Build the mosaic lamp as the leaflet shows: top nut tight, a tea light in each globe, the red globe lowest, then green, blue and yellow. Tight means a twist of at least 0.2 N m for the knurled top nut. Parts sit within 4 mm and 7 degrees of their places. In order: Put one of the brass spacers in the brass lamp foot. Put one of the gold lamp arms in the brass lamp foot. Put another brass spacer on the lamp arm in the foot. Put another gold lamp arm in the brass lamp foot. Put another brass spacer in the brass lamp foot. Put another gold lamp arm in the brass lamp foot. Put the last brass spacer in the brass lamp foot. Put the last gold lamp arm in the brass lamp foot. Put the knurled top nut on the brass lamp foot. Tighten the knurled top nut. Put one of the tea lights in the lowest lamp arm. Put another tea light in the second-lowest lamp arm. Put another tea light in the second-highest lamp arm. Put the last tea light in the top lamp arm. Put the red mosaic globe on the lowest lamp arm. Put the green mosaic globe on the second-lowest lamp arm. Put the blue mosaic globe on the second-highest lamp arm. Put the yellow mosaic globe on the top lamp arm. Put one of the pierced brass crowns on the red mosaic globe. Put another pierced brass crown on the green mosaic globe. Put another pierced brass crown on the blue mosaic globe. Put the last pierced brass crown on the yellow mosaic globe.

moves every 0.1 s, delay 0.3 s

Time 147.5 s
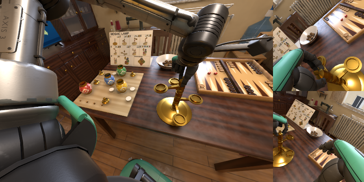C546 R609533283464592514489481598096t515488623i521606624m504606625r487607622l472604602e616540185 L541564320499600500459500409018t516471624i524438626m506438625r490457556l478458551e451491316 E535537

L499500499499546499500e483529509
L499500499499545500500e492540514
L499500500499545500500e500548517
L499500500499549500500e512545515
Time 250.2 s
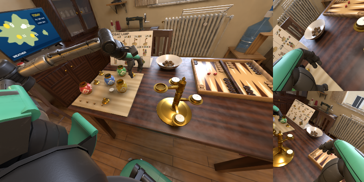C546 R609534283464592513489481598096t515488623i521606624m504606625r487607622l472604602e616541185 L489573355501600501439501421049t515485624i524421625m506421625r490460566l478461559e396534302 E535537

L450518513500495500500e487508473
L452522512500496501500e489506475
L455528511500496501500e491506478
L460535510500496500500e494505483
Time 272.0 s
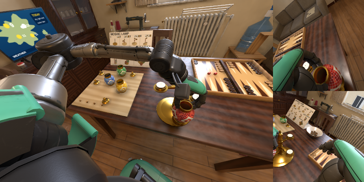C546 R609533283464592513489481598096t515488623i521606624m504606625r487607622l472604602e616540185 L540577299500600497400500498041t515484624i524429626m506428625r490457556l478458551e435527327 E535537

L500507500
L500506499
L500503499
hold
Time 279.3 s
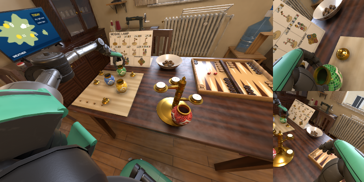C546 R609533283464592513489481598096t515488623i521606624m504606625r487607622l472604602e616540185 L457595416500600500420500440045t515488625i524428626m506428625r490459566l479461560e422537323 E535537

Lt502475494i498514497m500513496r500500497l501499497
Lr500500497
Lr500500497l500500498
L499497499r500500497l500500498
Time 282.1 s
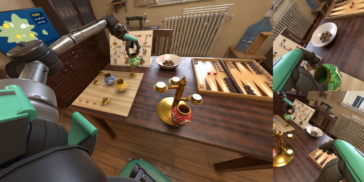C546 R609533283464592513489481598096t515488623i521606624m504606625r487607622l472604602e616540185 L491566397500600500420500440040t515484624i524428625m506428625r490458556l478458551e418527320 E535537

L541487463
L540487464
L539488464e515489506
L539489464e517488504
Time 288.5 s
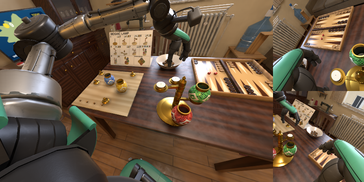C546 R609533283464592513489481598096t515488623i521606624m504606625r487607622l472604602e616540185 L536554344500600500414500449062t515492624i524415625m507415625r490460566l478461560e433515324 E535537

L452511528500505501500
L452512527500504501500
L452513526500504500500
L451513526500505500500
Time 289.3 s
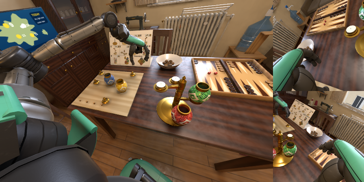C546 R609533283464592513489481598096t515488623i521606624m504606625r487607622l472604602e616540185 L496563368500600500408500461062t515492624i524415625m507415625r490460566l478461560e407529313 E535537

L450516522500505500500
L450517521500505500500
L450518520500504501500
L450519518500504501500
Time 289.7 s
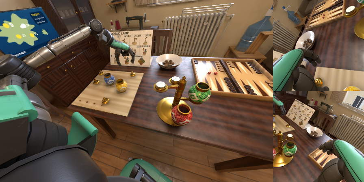C546 R609533283464592513489481598096t515488623i521606624m504606625r487607622l472604602e616540185 L472570379500600500405500468062t515492624i524415625m507415625r490460566l478461560e400532307 E535537

L451519516500504500500
L453521513500504500500
L457522509500504501500
L468521503
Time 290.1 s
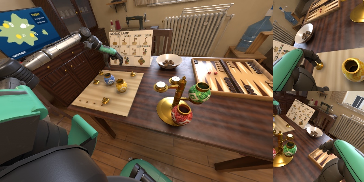C546 R609533283464592513489481598096t515488623i521606624m504606625r487607622l472604602e616540185 L453577386500600500404500473062t515492624i524415625m507415625r490460566l478461560e399533306 E535537

L481517499
L491510498
hold
L500501499500501500500
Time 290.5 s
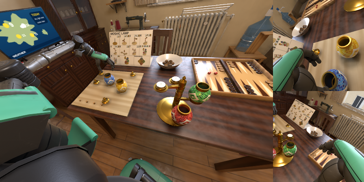C546 R609533283464592513489481598096t515488623i521606624m504606625r487607622l472604602e616540185 L437586389500600500403500477062t515492624i524415625m507415625r490460566l478461560e400534306 E535537

hold
L500500500500500500500
L500500500
L501507500
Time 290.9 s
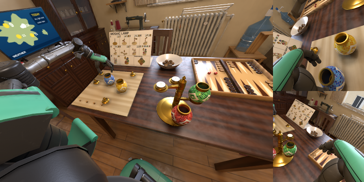C546 R609533283464592513489481598096t515488623i521606624m504606625r487607622l472604602e616540185 L436588389500600500402500478062t515492624i524415625m507415625r490460566l478461560e399534306 E535537

L501514500
L500516500
L500514500
L500508499
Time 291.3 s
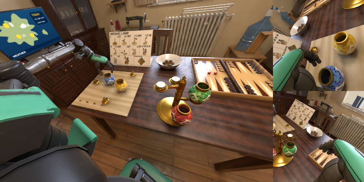C546 R609533283464592513489481598096t515488623i521606624m504606625r487607622l472604602e616540185 L436590389500600500402500478062t515492624i524415625m507415625r490460566l478461560e399535306 E535537

hold
hold
hold
Lt500497500i500503500m500503500
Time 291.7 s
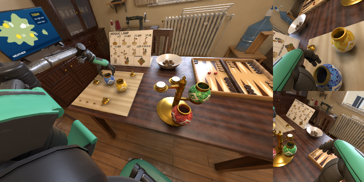C546 R609533283464592513489481598096t515488623i521606624m504606625r487607622l472604602e616540185 L436595389500600500402500478062t515492624i524415625m507415625r490460566l478461560e400535306 E535537

Lt500494500i500505500m500505500
Li500505500
Lt500495500i500505500m500505500
Lt500496500i500505500m500504500
L500500500t500496500i500505500m500504500
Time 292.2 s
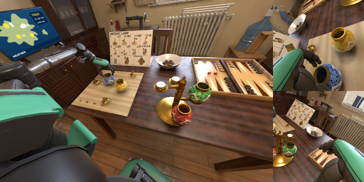C546 R609533283464592513489481598096t515488623i521606624m504606625r487607622l472604602e616540185 L436595389500600500402500478054t515488624i524419625m507419625r490460566l478461560e399535306 E535537

Lt500502500i500505500m500504500
Li500505500m500504500
Li500499500m500504500
L500499500m500504500
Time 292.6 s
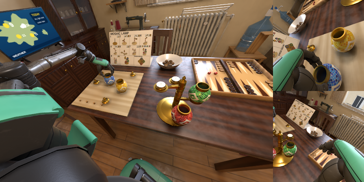C546 R609533283464592513489481598096t515488623i521606624m504606625r487607622l472604602e616540185 L436595389500600500402500478045t515484624i524424625m507424625r490460566l478461560e399535306 E535537

Lt500498500i500501500m499500500
L499497500t500488499i499507499m500503499r500500499l501500499
L499495500t501479497i499511498m500508498r500500497l501500497
L500492500t502475495i499513497m500512496
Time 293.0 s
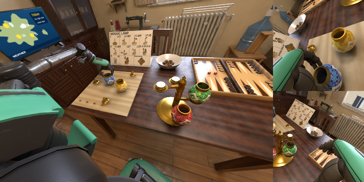C546 R609533283464592513489481598096t515488623i521606624m504606625r487607622l472604602e616540185 L436595389500600500402500478047t515488624i524425625m507427625r490460566l478461560e399535306 E535537

L501489499r500500497l501500497
L501486499t502475495i498514497m499513496r500500497
L500484500l501500498
L500486500r500500497l500500498
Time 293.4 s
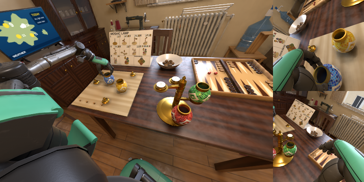C546 R609533283464592513489481598096t515488623i521606624m504606625r487607622l472604602e616540185 L436593389500600500402500478041t515484624i524428625m506427625r490460563l479461557e399535306 E535537

L500489500
L500494500r500499497l500499498
hold
hold
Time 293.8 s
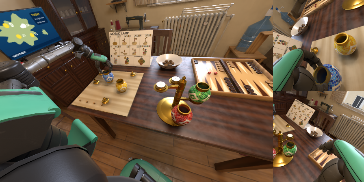C546 R609533283464592513489481598096t515488623i521606624m504606625r487607622l472604602e616540185 L436587389500600500402500478041t515484624i524428625m506428625r490460560l479461554e399534306 E535537

L502490499r500499499l500499499
L506479497500499500500
L517471492500498500500
L527469487500497500500t501474494r499499499l500499499
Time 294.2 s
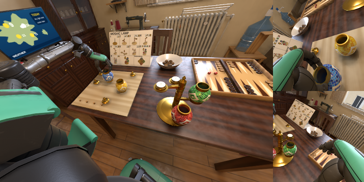C546 R609533283464592513489481598096t515488623i521606624m504606625r487607622l472604602e616540185 L436586389500600500402500478041t515484624i524428625m506428625r490459557l479460552e399534306 E535537

L536468484500496500500
L542470481500495500500
L546473480499495500500
L547476479499495500500
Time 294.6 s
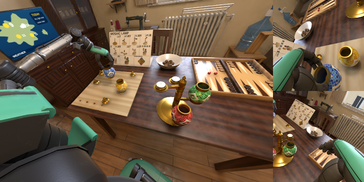C546 R609533283464592513489481598096t515488623i521606624m504606625r487607622l472604602e616540185 L445574385500600500403500475041t515484624i524428625m506428625r490458556l478459551e397534304 E535537

L548478479500495499500
L548480478500495499500
L549482477499495500500
L550483477499494500500
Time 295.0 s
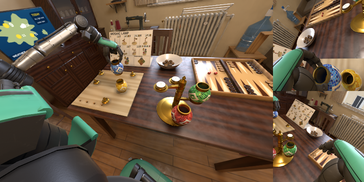C546 R609533283464592513489481598096t515488623i521606624m504606625r487607622l472604602e616540185 L464563377499600499405499467041t515484624i524428625m506428625r490458556l478458551e397533303 E535537

L550484478500494499500
Re500501500 L550486478500495499500e517491516
L550487478500495500500
L550486478500494500500
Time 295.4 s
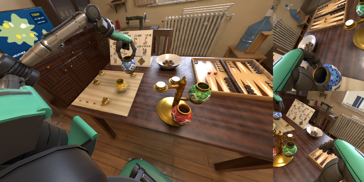C546 R609533283464592513489481598096t515488623i521606624m504606625r487607622l472604602e616540185 L485556367500600499409499460041t515484624i524428625m506428625r490458556l478458551e401531307 E535537

L550489477499494499500
L550490477499494499500
L551492477500494500500
L551493477500494500500e537487517
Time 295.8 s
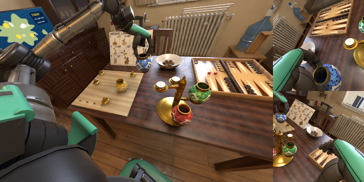C546 R609533283464592513489481598096t515488623i521606624m504606625r487607622l472604602e616540185 L506550358500600499412499452041t515484624i524428625m505428625r490458556l478458551e410528315 E535537

L550496477500494499500e539485514
L547500479500495499500e538487511
L537506483500496499500
L526510488500497500500
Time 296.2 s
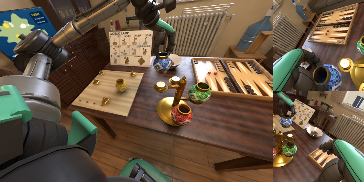C546 R609533283464592513489482598096t515488623i521606624m504606625r487607622l472604602e616540185 L528547348500600498417499445041t515484624i524428625m505428625r490458556l478458551e424523323 E535537

L513511494
L504510498
L499509500
L499507500
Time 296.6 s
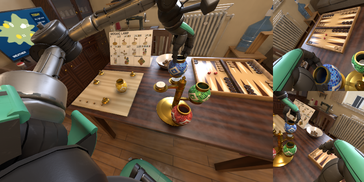C546 R609533283464592513489481598096t515488623i521606624m504606625r487607622l472604602e616540185 L543551341500600497420499440041t515484624i524428625m505428625r490458556l478458551e438519327 E535537

hold
hold
hold
L499502500
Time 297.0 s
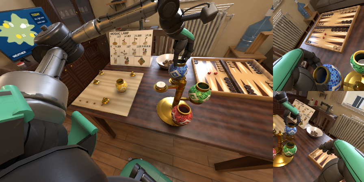C546 R609533283464592513489481598096t515488623i521606624m504606625r487607622l472604602e616540185 L543554341501600498420499440041t515484624i524428625m505428625r490458556l478458551e439521327 E535537

L499505501
L500508501
L500509500
L500509500
L500507500
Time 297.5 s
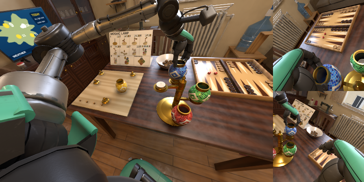C546 R609533283464592513489481598096t515488623i521606624m504606625r487607622l472604602e616540185 L543555342500600498420499440041t515484624i524428625m505428625r490458556l478458551e438521327 E535537

L500506500
L500506499
hold
hold
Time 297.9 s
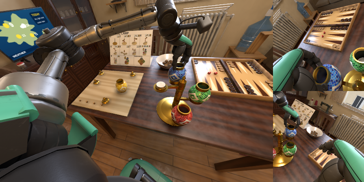C546 R609533283464592513489481598096t515488623i521606624m504606625r487607622l472604602e616540185 L543559342500600498420499440041t515484624i524428625m505428625r490458556l478458551e438523327 E535537

L499500500
hold
Lt500481497i499510498m501509498r500499500
L500500500t500494499i500503499m500503499
Lt500501500i500499500m499500500r500501500
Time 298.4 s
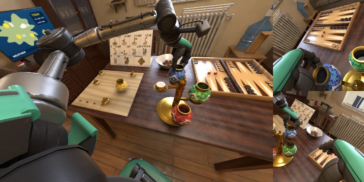C546 R609533283464592513489481598096t515488623i521606624m504606625r487607622l472604602e616540185 L543561342501600498420499440041t515484624i524428625m505428625r490458556l478458551e438524327 E535537

Lt500501500m499499500r500501500
Lt500501500i500498500m500498500
Lt500501500i500497500m500497500
Lt500504500i500493500m500493500r500500501l500501501
L500500500t500507500i500490500m501490500r500502503
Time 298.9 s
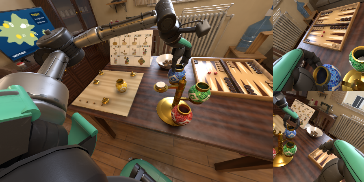C546 R609533283464592513489481598096t515488623i521606624m504606625r487607622l472604602e616540185 L543561342501600498420499440045t514487624i524427625m505427625r490458556l478458551e438524327 E535537

Lt501505500m501492500r500501506l501502505
Lt501501500m501495500l501501504
Lr500500503l501502503
Li500499500r500500502l501501503
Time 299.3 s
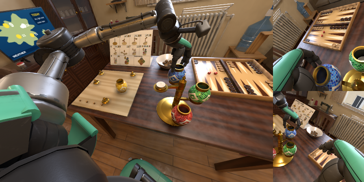C546 R609533283464592513489481598096t515488623i521606624m504606625r487607622l472604602e616540185 L543561342500600498420499440059t514492624i524418625m506418625r490460558l478459552e438524327 E535537

L500498500r500500502
L500494500r500500502l500500502
L499488500r500500502
L495484501500501500500l500500501
L488483503500504500500r500500501
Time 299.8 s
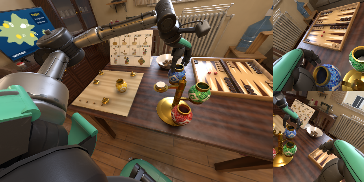C546 R609533283464592513489481598096t515488623i521606624m504606625r487607622l472604602e616540185 L543561342500600498420499440062t515492624i524415625m506415625r490460564l479461558e438524327 E535537

L475488507500508500500
L462494511501512500500e466504490
L454503514500515500500e459509486
L452508515500517500500e460513484
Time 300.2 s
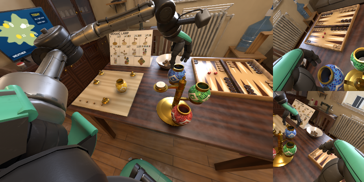C546 R609533283464592513489481598096t515488623i521606624m504606625r487607622l472604602e616540185 L541555342500600498418499442062t515492624i524415625m506415625r490460566l479462559e436522327 E535537

L452513516500517500500e462513482
L452515515500516500500
L452516515500516500500
L452518515500516501500
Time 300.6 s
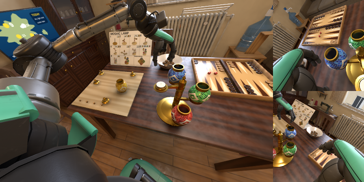C546 R609533283464592513489481598096t515488623i521606624m504606625r487607622l472604602e616540185 L523555348500600498408500460062t515492624i524415625m506415625r490460566l479462559e420526321 E535537

L453519515500516501500
L454520515500516500500
L454521515501516500500
L454522514501515501500
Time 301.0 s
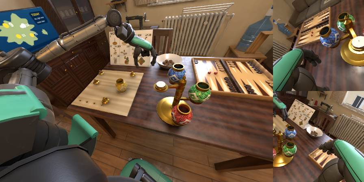C546 R609532283464592513489481598096t515488623i521606624m504606625r487607622l472604602e616540185 L500563355500600499401500486062t515492624i524415625m506415625r490460566l479462559e405531312 E535537

L455524514500515501500
L457526514500515500500
L461527513500514500500
L466526511500512500500
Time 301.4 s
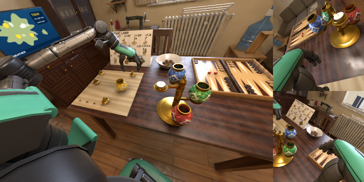C546 R609532283464592513489481598096t515488623i521606624m504606625r487607622l472604602e616540185 L483571361500600500400500506062t515492624i524415625m506415625r490460566l479462559e400533307 E535537

L477523508501508501500
L486518505501505501500
L494510502
hold
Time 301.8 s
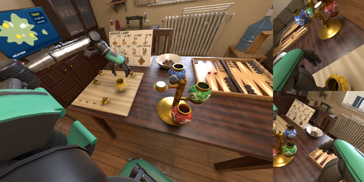C546 R609532283464592513489481598096t515488623i521606624m504606625r487607622l472604602e616540185 L466582366501600499403501526062t515492624i524415625m506415625r490460566l479462559e399534306 E535537

L500500499
hold
L500501500
L500507500
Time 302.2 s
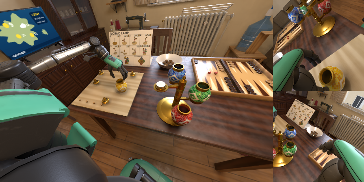C546 R609532283464592513489481598096t515488623i521606624m504606625r487607622l472604602e616540185 L462587368500600500405500530062t515492624i524415625m506415625r490460566l479462559e400535307 E535537

L500514500
L500517500
L500515500
L500509500
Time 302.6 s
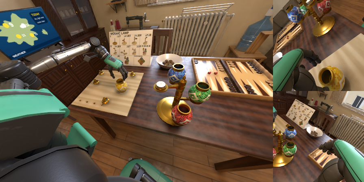C546 R609532283464592513489481598096t515488623i521606624m504606625r487607622l472604602e616540185 L462589368500600500405500530062t515492624i524415625m506415625r490460566l479462559e400535307 E535537

hold
hold
hold
Lt500495500i500506500m500505500
